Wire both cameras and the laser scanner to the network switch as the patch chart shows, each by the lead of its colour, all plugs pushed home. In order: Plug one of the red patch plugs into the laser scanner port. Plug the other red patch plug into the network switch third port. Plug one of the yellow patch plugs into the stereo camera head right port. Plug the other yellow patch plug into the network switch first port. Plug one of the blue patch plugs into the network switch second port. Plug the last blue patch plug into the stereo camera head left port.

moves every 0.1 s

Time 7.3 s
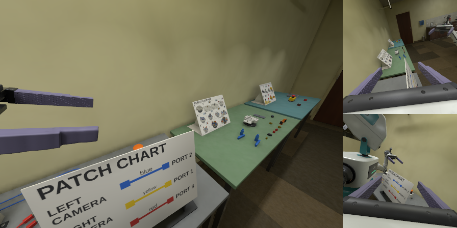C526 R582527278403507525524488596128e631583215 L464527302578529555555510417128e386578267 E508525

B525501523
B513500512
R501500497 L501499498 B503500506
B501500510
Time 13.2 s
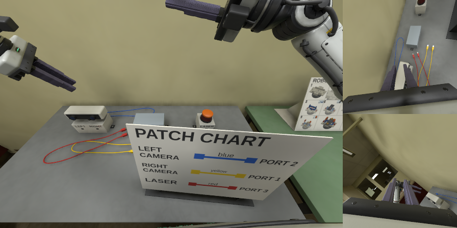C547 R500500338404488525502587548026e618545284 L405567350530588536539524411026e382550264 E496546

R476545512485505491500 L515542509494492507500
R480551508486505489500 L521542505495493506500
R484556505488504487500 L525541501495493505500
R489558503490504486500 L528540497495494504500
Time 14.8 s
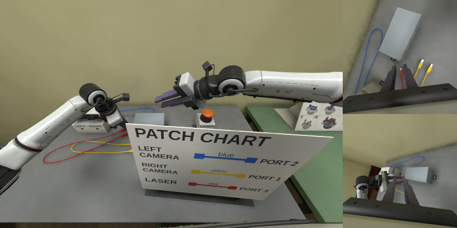C547 R491577338424556533561579508026e612532289 L446622342510596525555516418026e396575267 E496546

hold
L500500500
hold
hold
L499511501500504500500
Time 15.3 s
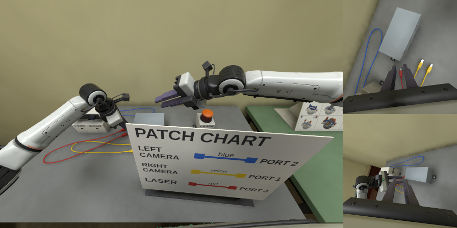C547 R491577338424556533561579509026e612532289 L446623343510596525554516417026e396575267 E496546

L498522502500508500500
L497526502500506500500
L497525502
L499519502500501500500
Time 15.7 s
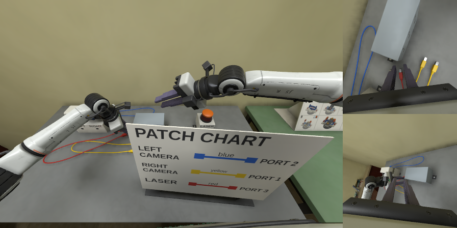C547 R491577338424556533561579509026e612532289 L445634343512596524548515414026e396577265 E496546

L500512502
L500506501
hold
hold
L500501500500500500474
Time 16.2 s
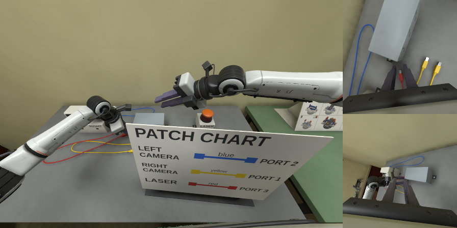C547 R491577338424556533561579509026e612532289 L445636344512596524548516413026e397578264 E496546

L500502500
hold
hold
hold
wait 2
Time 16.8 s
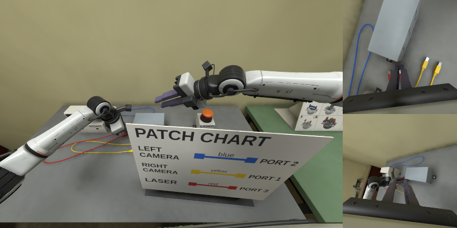C547 R491577338424556533561579509026e612532289 L445637344512596524548515413007e397578264 E496546

R501500501 L491479499500499500500
R503501503500500502500 L482461498500497499500
R508502506500499504500 L473464497498493497500
R514503509500499506500 L471478497497488495500
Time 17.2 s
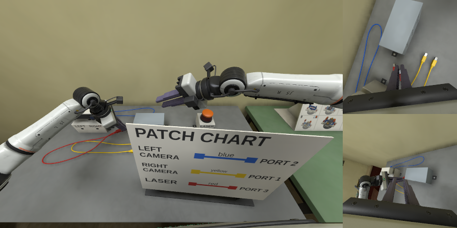C547 R493577340422554533559580509026e614534288 L438625343513596524553514416007e392573263 E496546

R514502510500500507500 L486485501497485494500
R513502509500500506500 L506486504496484493500
R511502508500500505500 L520484507496483493500
R509502507499499504500 L529483508497483493500
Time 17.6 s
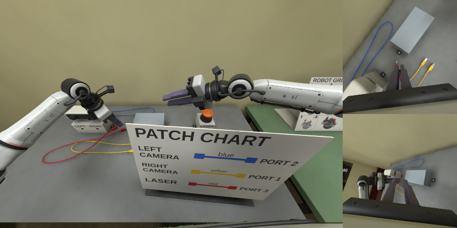C547 R499578344417546532551585509026e619540283 L438618344517596522572503431007e393572265 E496546

R508502506499499504500 L533481508497484492500e519504517
R507502505500500504500 L536479508497484491500e521504517
R507501504500500503500 L538478508497484491500
R507501504500500503500 L539477509497484492500
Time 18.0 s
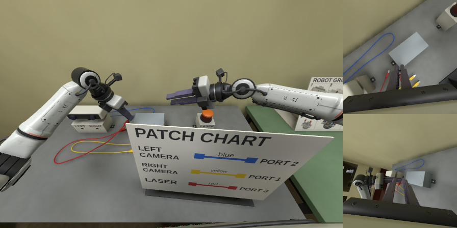C547 R502579346415542531547588509026e620545281 L452610347523595522585491449007e402573273 E496546

R506501504500500503500 L541477510497484491500
R505501504500500502500 L543476510498484491500
R504501503500500502500 L543475509498484491500
R504501503500500502500 L544474509497484491500
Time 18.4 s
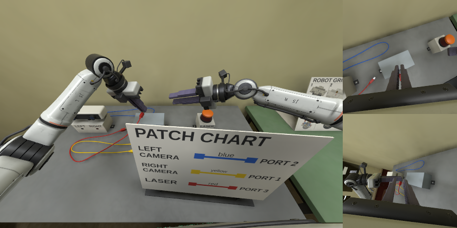C547 R504579348413539531543590508026e621548280 L473598352531592525594476475007e413571281 E496546

R504501503500500502500 L545473509497484491500
R504501503500500502500 L545474509498484491500e533494515
R503500502 L539477508499487492500
R502500501500500501500 L531482506499491494500
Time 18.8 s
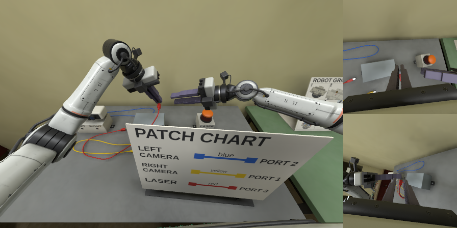C547 R506580349412536531541591508026e622551279 L492587356536589530593463498007e426568288 E496546

R501500501 L520488504499494496500
L512493502
L506496501500499499500
hold
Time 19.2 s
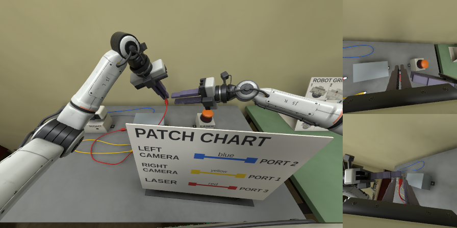C547 R506580349412536531540591508026e622551278 L498583357538587531591460503007e431566290 E496546

hold
hold
hold
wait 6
R490506499
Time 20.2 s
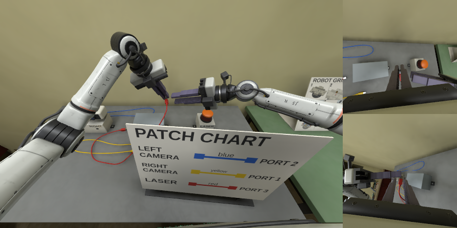C547 R506580349412536531540591509026e622551278 L498583357538587531591459503007e431566290 E496546

R481512497
R481512497
R486508498
R492505499
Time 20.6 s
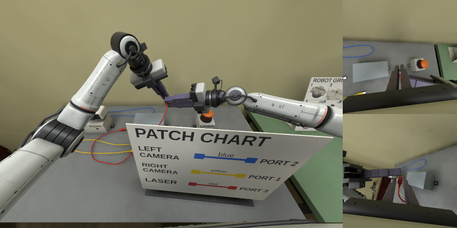C547 R498584348412536531540591508026e618552282 L498583357538587531591459503007e431566290 E496546

R496503500499500500500
hold
hold
hold
hold
hold
R500500500500500500474
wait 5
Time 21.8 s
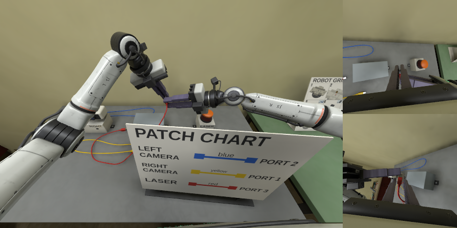C547 R498585348412536531540591508026e617552283 L498583357538587531591459503007e431566290 E496546

hold
hold
R500500500
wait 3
L500500500500500500519
hold
hold
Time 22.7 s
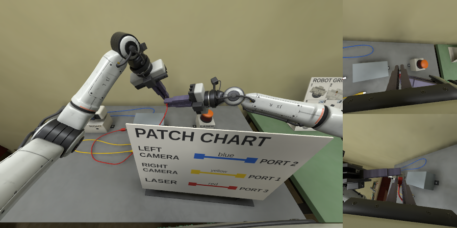C547 R498585348412536531540591508014e617552283 L498583357538587531591459503015e431566290 E496546

hold
hold
hold
L498495499
L494486497
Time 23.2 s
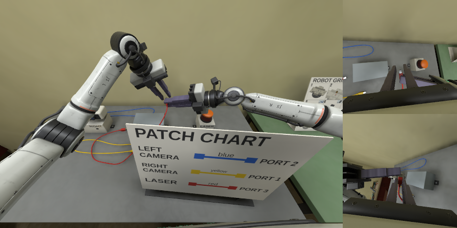C547 R498585348412536531540591508014e617552283 L498582357538587531591459503026e431565290 E496546

R500504500499501498500 L493485497
R501511500497503494500 L497491498
R505517500495505490500e497466509 L499497499
R509521499493507487500e493459511
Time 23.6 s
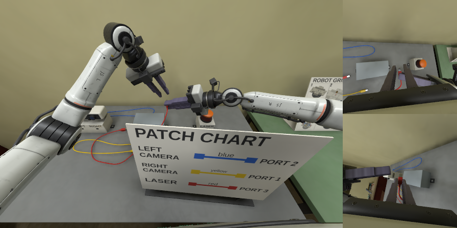C547 R498589348417544533548588502014e616544285 L496578356538587531591459503026e430563290 E496546

R513522497492507485500e492462508 L499499500
R517521495492506484500e492469506 L499498500
R521521494493506483500e493477504
R522520492494505482500 L500498500
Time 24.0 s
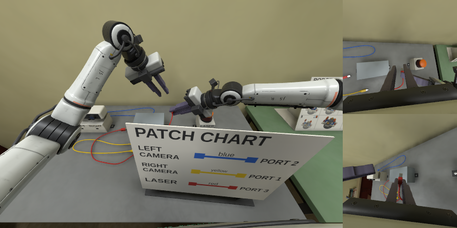C547 R506598346433566534567574488014e613531288 L496577356538587531591459503026e430563291 E496546

R525518491495504482500 L499497500
R528518489496503481500 L499498499
R531517488497501481500
R533516486498500481500 L499498500
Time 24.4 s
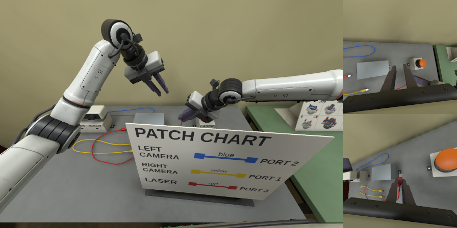C547 R518606341456584532584551481014e612525288 L495576356538587531591459503026e429563291 E496546

R535515485499498481500e498487499 L499498500
R537515485500496482500e499488498 L499498500
R538515485501495482500 L499499499
R539516485501494482500 L499499499
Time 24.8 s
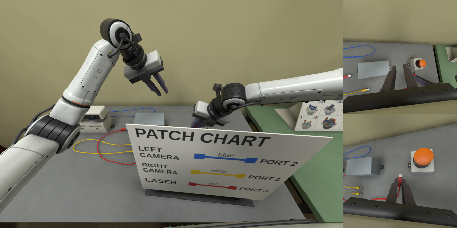C547 R534614335479593532595526486014e612521287 L495576356538587531591459503026e429563291 E496546

R539519485502493483500e508508495
R539524486503491484500e513520493 L499498500
R532526490502492487500e511523495
R520524496501495492500e503516500
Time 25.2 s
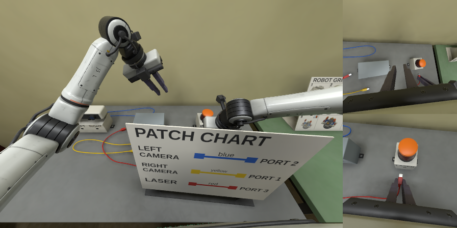C547 R551623329497594534600504498014e617527284 L495575355538587531591459503026e429562291 E496546

R509519499501498496500
R503512500
R500506500
R500502501
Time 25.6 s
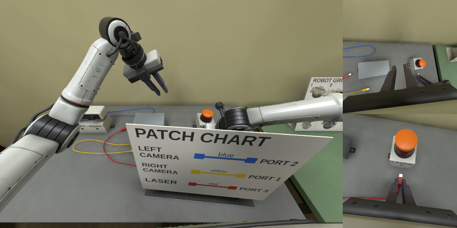C547 R553629329500594534600500500014e616531285 L495575355538587531591459503026e429562291 E496546

hold
R500500500
hold
hold
R499501508
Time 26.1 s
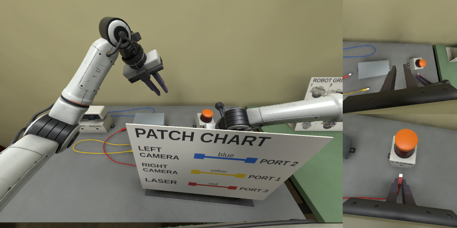C547 R553629330500594534600500500014e616531285 L495575355538587531591459503026e429562291 E496546

R498501516
R498501517
R499500513
R500500509
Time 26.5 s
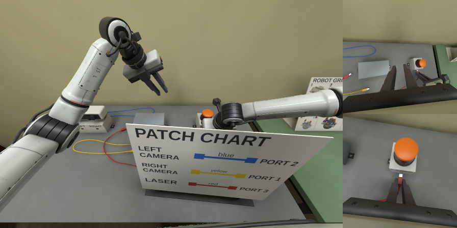C547 R552630336500594534600500500014e614531287 L495575355538587531591459503026e429562291 E496546

R500500506
R500500506
R500499508
R500499510
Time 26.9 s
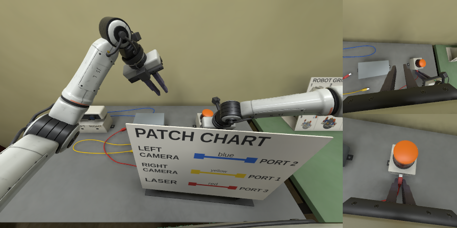C547 R553630338500594533600500500014e613531288 L495575355538587531591459503026e429562291 E496546

R500498512
R500498512
R500498514
hold
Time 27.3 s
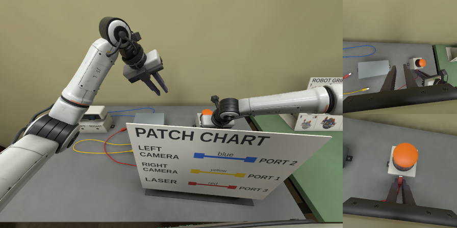C547 R553630340500595532600500500014e612531290 L495575356538587531591459503026e429562291 E496546

R500498512
R500498507e501496499
R500498501
hold
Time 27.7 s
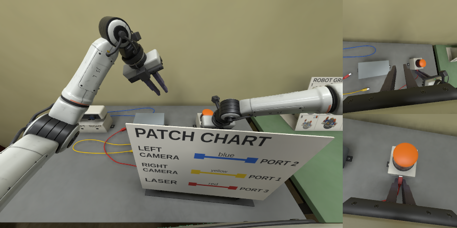C547 R553630339500594533600500500014e612530288 L495575355538587531591459503026e429562291 E496546

hold
R499497501
hold
R499498501
R500499502
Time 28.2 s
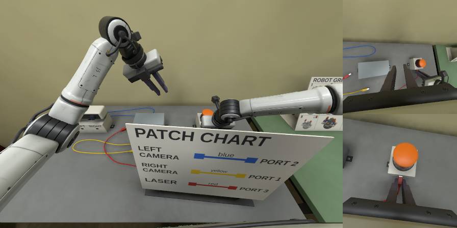C547 R553630340500594533600500500014e612530289 L495575355538587531591459503026e429562291 E496546

R500501503
R500501506
R500501508
R500501511
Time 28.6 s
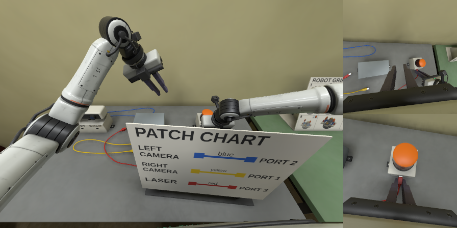C547 R553630340500594533600500500014e612531289 L495575356538587531591459503026e429562291 E496546

R500501514
hold
hold
hold
R500501504
